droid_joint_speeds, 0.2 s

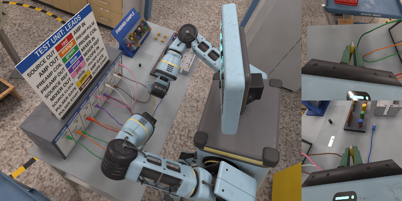R joints 122 27 -128 119 -111 101 -21, 434 -271 943, 27 -68 -68, -92 -39 3, 12. L joints 123 15 -127 116 -101 99 -10, 414 203 942, 25 67 -70, 94 -35 0, 13. Torso joints 465. Base. Camera 256 486 1895, 14 -55 -82, -92 -38 10

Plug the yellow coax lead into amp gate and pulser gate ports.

[0.31, -0.11, 0.04, 0.02, -0.10, -0.15, -0.65, 1.00, 0.30, -0.03, 0.09, 0.03, -0.21, -0.11, -0.72, 1.00, 0.001, 0.000, 0.000, 0.00]
